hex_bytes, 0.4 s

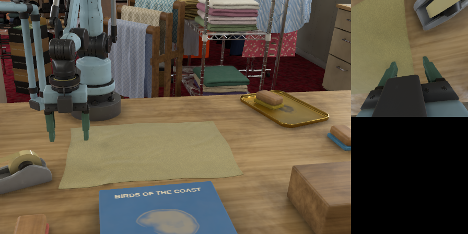R -245 442 844, 0 100 0, -99 0 -17, 70. Camera 495, 2 41 91, 100 -4 0

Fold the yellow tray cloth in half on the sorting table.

8667F893D7FF8007D0ADF
